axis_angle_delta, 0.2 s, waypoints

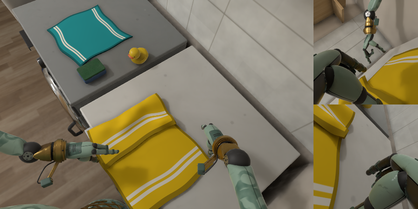R 412 -368 60, 5 -9 -100, 95 31 2, 52, tips 13 -5 105, 13 83 105, 5 37 63. L 309 -63 62, 10 -63 -77, -32 71 -63, 52, tips 12 6 104, 13 -80 107, 5 -37 62. Camera 191 -200 710, 44 2 -90, 15 -99 6

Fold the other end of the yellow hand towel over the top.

right position: -0.2 -0.1 0.1; rotation: -0.06 0.65 0.76 0.2; thumb: 0.0 0.0 -0.1; index: 0.0 0.0 0.0; middle: 0.0 0.0 0.0
left position: 0.0 0.1 -0.2; rotation: -0.73 0.27 0.63 2.1; gripper: 5.0; thumb: 0.0 -0.2 0.1; index: 0.0 -0.4 -0.1; middle: 0.0 0.0 -0.1
